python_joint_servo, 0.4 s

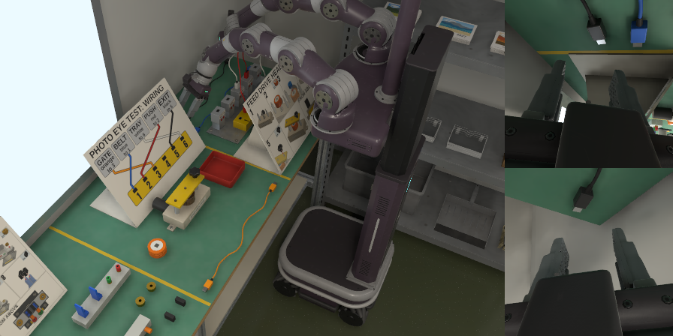R joints -1 72 13 50 -51 30 -92, 680 -266 84, 40 -38 -84, 70 71 1, 52. L joints -17 73 12 51 -47 47 -62, 628 147 83, 27 49 -83, -91 40 -6, 52. Torso joints 810. Base. Camera -289 1441 1456, 30 -61 -73, -89 -46 1
right.servo_j([-0.015, 1.264, 0.221, 0.871, -0.891, 0.519, -1.609])
right.gripper.move(0.052)
left.servo_j([-0.288, 1.271, 0.209, 0.886, -0.828, 0.825, -1.084])
left.gripper.move(0.052)
torso.move(0.810)
base.move(0.000, 0.000, 0.000)

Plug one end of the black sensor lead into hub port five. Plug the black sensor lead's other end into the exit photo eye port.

right.servo_j([-0.012, 1.442, 0.124, 0.743, -0.793, 0.558, -1.724])
left.servo_j([-0.295, 1.418, 0.156, 0.775, -0.835, 0.853, -1.193])
